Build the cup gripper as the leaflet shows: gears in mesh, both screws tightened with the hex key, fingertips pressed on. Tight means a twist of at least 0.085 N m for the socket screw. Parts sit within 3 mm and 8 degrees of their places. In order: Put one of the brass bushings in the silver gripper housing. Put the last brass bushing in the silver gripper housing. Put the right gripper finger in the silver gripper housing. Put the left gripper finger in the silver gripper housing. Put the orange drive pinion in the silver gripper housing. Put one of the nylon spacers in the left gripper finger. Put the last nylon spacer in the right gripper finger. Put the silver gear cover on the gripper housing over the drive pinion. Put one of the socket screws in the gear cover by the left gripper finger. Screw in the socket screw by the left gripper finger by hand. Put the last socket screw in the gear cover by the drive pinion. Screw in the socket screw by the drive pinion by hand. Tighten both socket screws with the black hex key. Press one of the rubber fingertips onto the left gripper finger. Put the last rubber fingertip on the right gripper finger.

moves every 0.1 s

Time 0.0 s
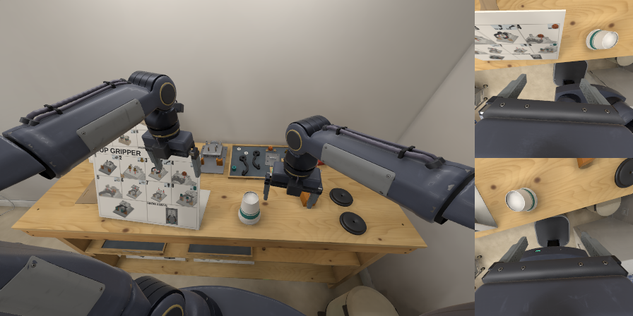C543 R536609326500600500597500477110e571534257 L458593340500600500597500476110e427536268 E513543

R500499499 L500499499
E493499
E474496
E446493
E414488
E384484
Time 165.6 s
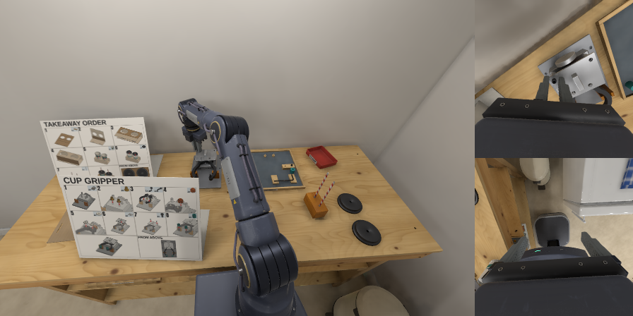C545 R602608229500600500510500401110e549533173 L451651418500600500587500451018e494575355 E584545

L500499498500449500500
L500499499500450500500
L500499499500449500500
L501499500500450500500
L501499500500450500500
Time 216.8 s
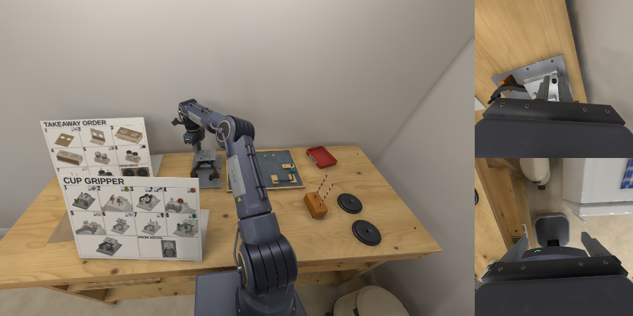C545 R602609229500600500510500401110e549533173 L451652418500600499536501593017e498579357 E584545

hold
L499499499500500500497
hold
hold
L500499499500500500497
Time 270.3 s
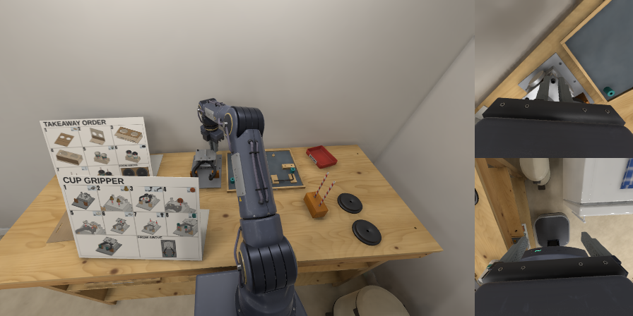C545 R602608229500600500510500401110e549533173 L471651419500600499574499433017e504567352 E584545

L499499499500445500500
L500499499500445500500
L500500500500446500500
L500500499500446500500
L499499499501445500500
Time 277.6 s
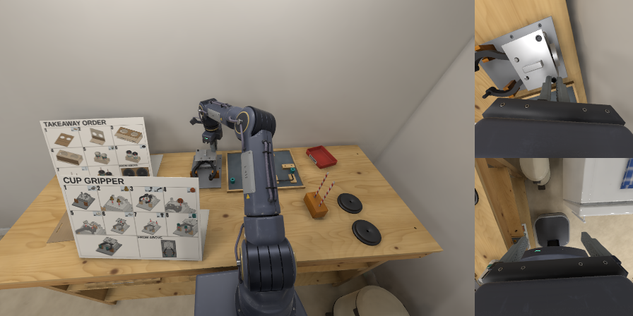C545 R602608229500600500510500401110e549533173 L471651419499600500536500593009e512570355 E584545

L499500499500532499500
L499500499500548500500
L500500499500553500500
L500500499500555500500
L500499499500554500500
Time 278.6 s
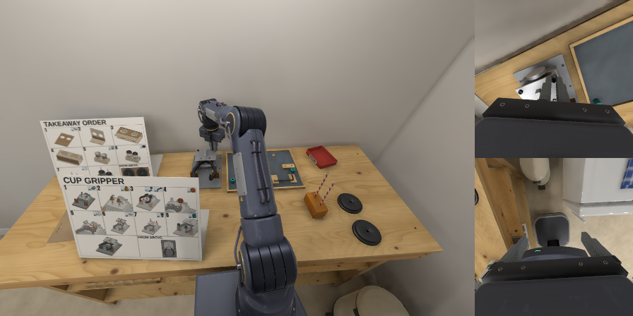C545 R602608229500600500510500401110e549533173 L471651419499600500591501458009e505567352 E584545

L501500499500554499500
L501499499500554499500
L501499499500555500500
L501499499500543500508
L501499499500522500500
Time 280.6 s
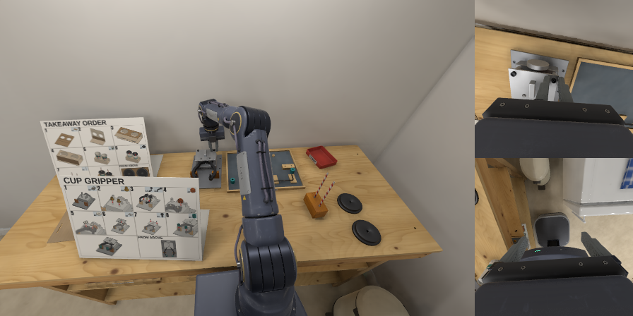C545 R602609229500600500510500401110e549533173 L471651419500600500597500522017e509569354 E584545

L499498498500445500500
L500499499501446500500
L500499499501445500500
L500499499500457500500
L500499499500478500500
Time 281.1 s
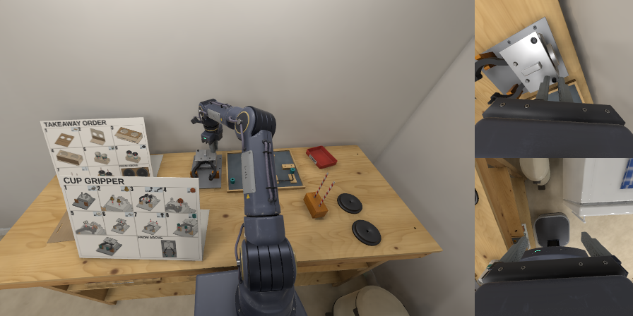C545 R602609229500600500510500401110e549533173 L471651419500600500541500591017e512570355 E584545

hold
L500499499
L499499499500500500500
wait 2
L500499499500500499497
hold
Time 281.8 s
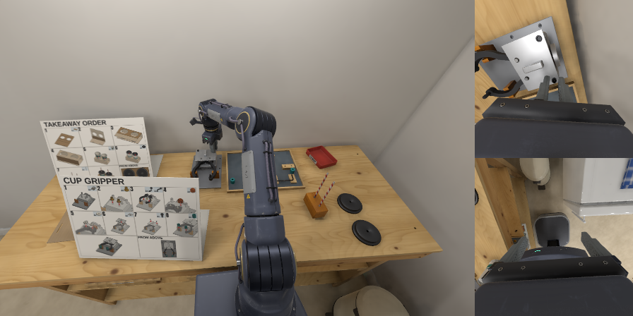C545 R602609229500600500510500401110e549533173 L471651419500600500536500593017e512571355 E584545

hold
hold
L499499499501500500497
hold
L500499499500500500497
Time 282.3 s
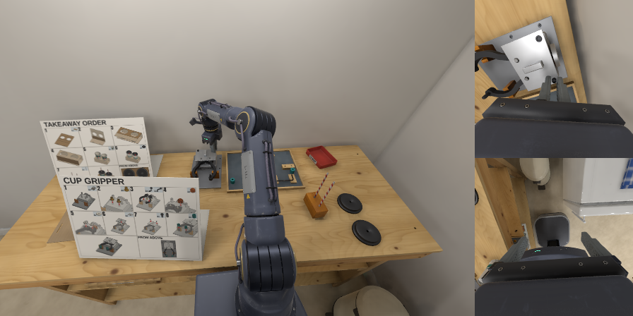C545 R602609229500600500510500401110e549533173 L471651419500600501536499593011e512570355 E584545

hold
hold
hold
L500499499500512500500
L500499499500532500500
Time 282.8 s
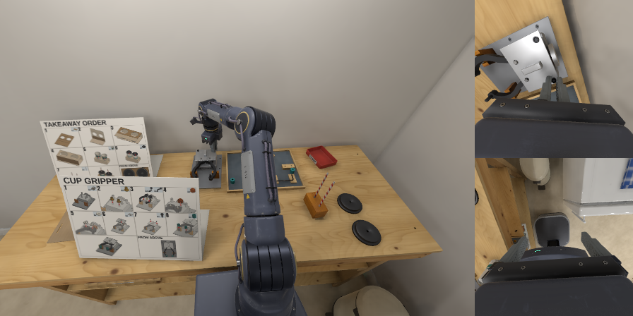C545 R602609229500600500510500401110e549533173 L471651419500600500546500589009e512571355 E584545

L500499499500548500500
L500499499500553500500
L500498499500554500500
L500498499500555500500
L500498499500555500500
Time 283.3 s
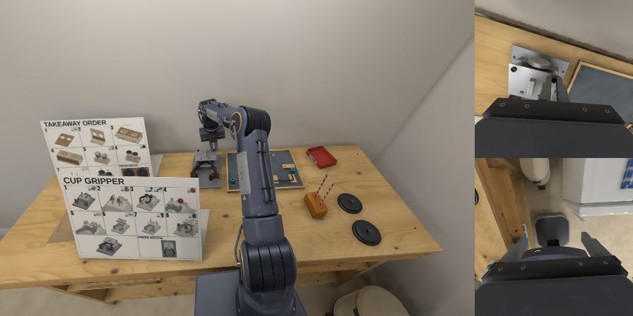C545 R602608229500600500510500401110e549533173 L471651419500600500599500515009e509569354 E584545

L501499499500555500500
L501499499500554500500
L501499499500555499500
L501499499500555499500
L501499498500555500500
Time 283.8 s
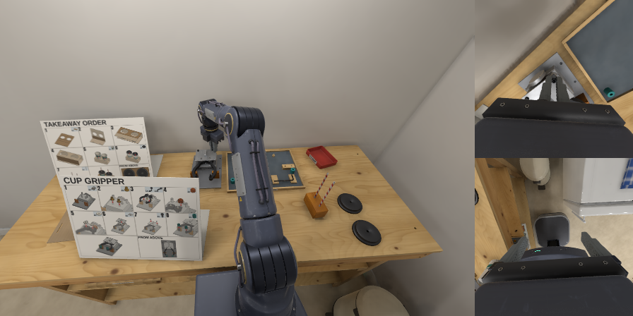C545 R602608229500600500510500401110e549533173 L471651419500600500568500427009e505567352 E584545

L501499498500555500500
L502499498499554500500
L502499498499543499508
L502499498500522499500
L502499497500506499500
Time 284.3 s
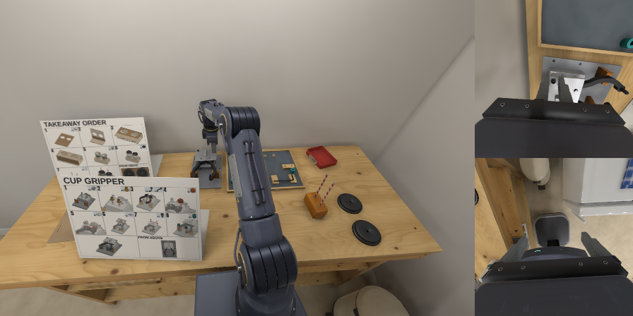C545 R602608229500600500510500401110e549533173 L472651419500600500507500400017e502566351 E584545

hold
L499500499500488500500
L499500500500467500500
L500499499500452500500
L500498499500446500500
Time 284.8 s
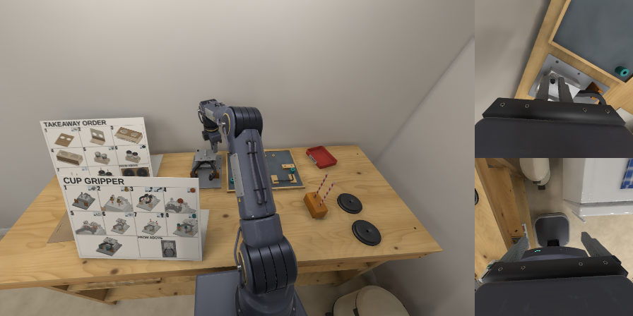C545 R602609229500600500510500401110e549533173 L472651418500600499552500415017e503567352 E584545

L500499499500446500500
L500499499500446500500
L500500499500445500500
L499499499501446500500
L499499499501445500500
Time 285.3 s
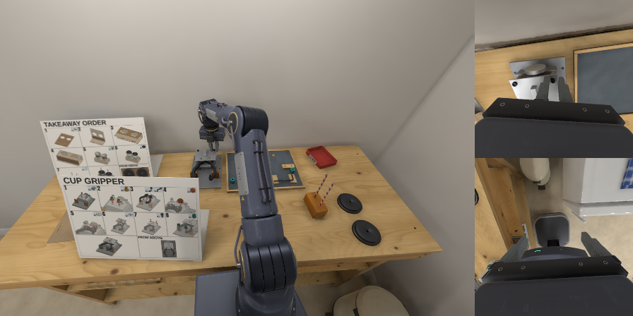C545 R602609229500600500510500401110e549533173 L472651419500600500600500495017e507568353 E584545

L499498499500445500500
L500499499500446500500
L500499500500446500500
L500499500501446500500
L500499499501446500500
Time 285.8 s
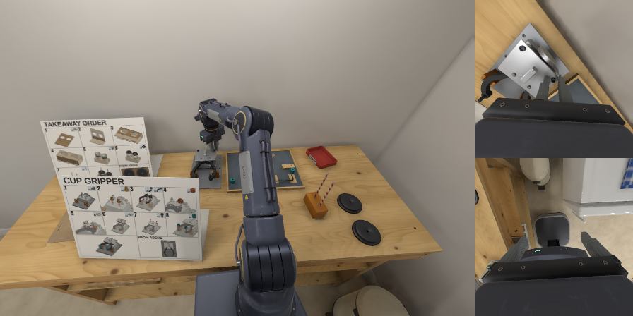C545 R602609229500600500510500401110e549533173 L471651419500600500561500579017e511570354 E584545

L499499498501457500500
L499499499500478499500
hold
hold
hold
L500499498500500500497
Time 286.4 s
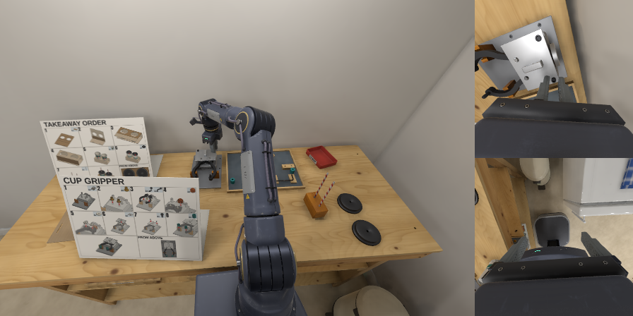C545 R602609229500600500510500401110e549533173 L471651419500600500536500593017e512570355 E584545

hold
hold
hold
L500499499500500500497
hold
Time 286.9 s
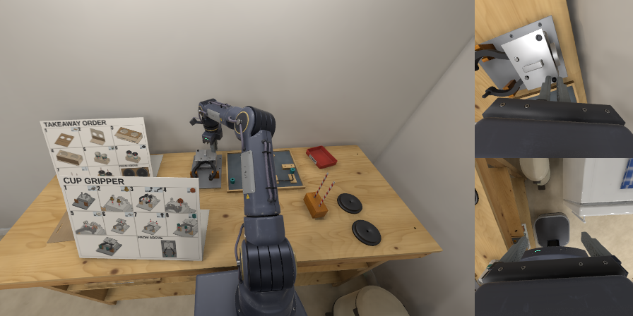C545 R602609229500600500510500401110e549533173 L471651419500600500535500594011e512570355 E584545

L499499499500500500497
hold
L499499499
hold
L499499499500512500500
L499500499500532500500
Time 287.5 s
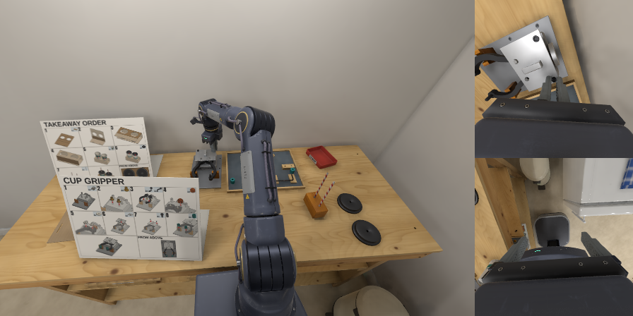C545 R602609229500600500510500401110e549533173 L471651419500600500546500589009e512570355 E584545

L499500500501548500500
L499500500501554500500e496499498
L499500500500555501500
L500500500500554501500
L500499500501554500500
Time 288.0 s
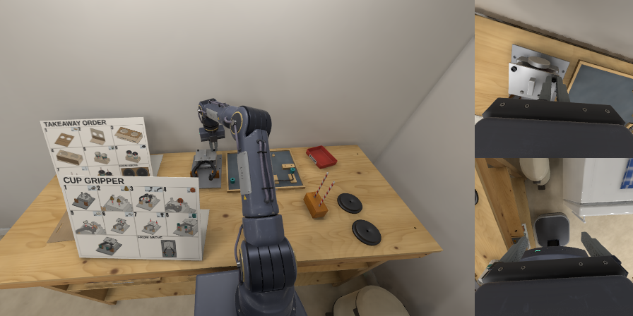C545 R602608229500600500510500401110e549533173 L471651419500600500597500524009e509569354 E584545

L500499500501555500500
L500500500500554500500
L501500500500555500500
L501500500500554500500
L502499500500555500500
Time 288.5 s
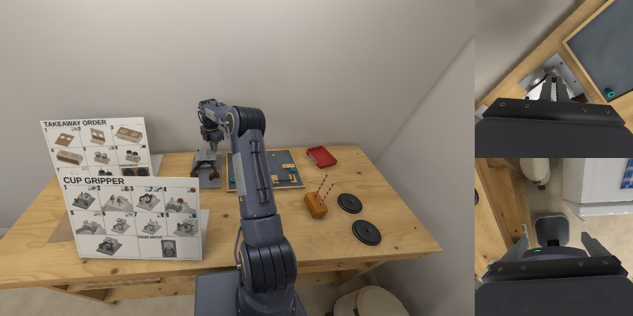C545 R602608229500600500510500401110e549533173 L471651419499600500568500427009e505567352 E584545

L502499500500555500500
L502500500500554499500
L502500499500543499508
L501500499500522499500
hold
